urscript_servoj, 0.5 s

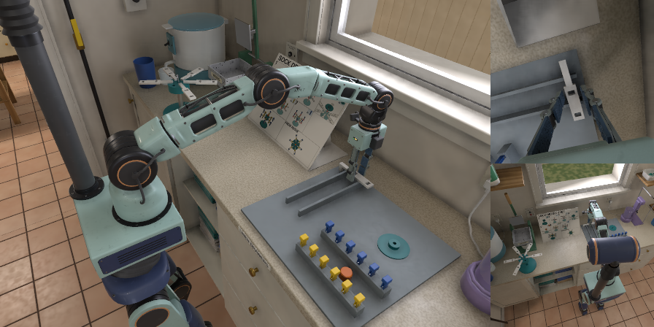R joints 6 66 -8 45 7 70 78, 704 -109 51, 0 0 -100, 100 0 0, 40. Torso joints 430. Base. Camera -55 -664 793, 39 67 -63, 86 -51 0
servoj([0.1090, 1.1526, -0.1358, 0.7774, 0.1298, 1.2180, 1.3612])
rq_move(181)
set_torso([0.430])
set_base([0.000, 0.000, 0.0000])

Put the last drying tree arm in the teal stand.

servoj([0.1090, 1.1518, -0.1357, 0.7794, 0.1299, 1.2156, 1.3609])
rq_move(255)
